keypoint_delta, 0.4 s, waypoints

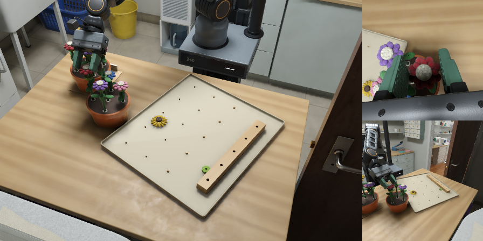R -285 680 901, -18 63 -76, -97 0 23, 44. Base. Camera 898, 1 71 70, 100 -2 0

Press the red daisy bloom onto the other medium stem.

R500503500490499503511499498 B500500500
